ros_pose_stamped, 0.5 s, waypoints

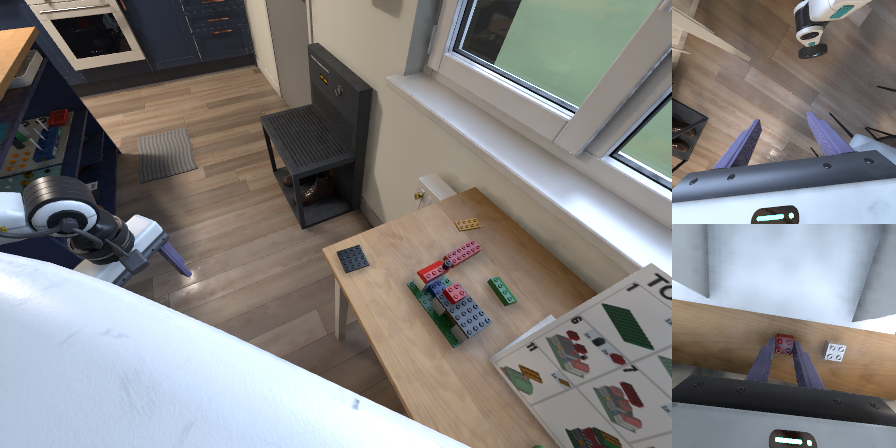R 420 -519 20, 0 0 -100, 63 78 0, 33. L 218 427 81, 1 0 -100, -100 0 -1, 86. Base. Head 22 52. Camera 139 28 589, 57 23 -79, 38 -93 0
right_pose: {position: {x: 0.4201, y: -0.5189, z: 0.0202}, orientation: {x: 0.334, y: 0.943, z: -0.001, w: 0.002}}
right_gripper: {position: 0.0333}
left_pose: {position: {x: 0.2184, y: 0.4269, z: 0.0812}, orientation: {x: -0.705, y: 0.709, z: -0.003, w: 0.001}}
left_gripper: {position: 0.0856}
base: {forward: 0.0000, left: 0.0000, turn_left: 0.000}
head: {pan: 0.385, tilt: 0.909}

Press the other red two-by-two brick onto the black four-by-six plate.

right_pose: {position: {x: 0.4243, y: -0.5132, z: 0.0492}, orientation: {x: 0.334, y: 0.943, z: -0.001, w: 0.001}}
right_gripper: {position: 0.0189}
